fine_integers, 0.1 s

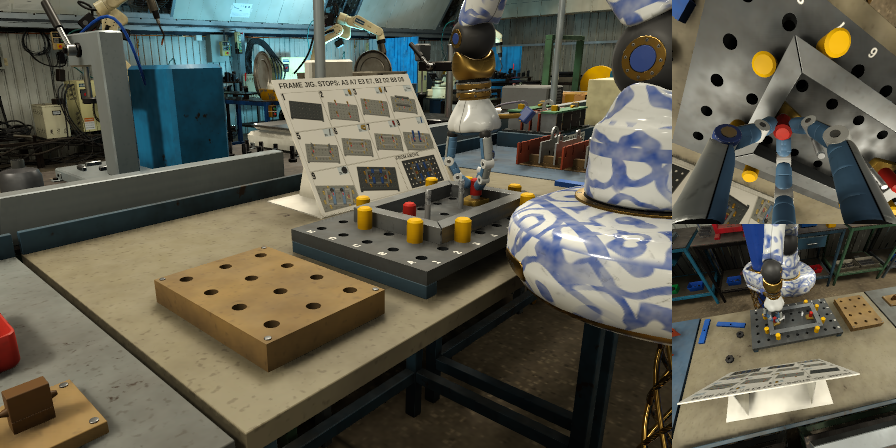R 190 -323 83, -6 1 -100, 70 71 -4, 14, tips 0 -17 147, 13 7 146, -11 6 145. Base. Camera 432 638 298, 2 -96 -29, -100 -1 -2
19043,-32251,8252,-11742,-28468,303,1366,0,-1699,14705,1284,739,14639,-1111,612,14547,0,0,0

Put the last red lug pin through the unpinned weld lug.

19043,-32254,7831,-11743,-28469,302,43,100,902,13203,-927,-1647,12636,-11,-589,13745,0,-2,3
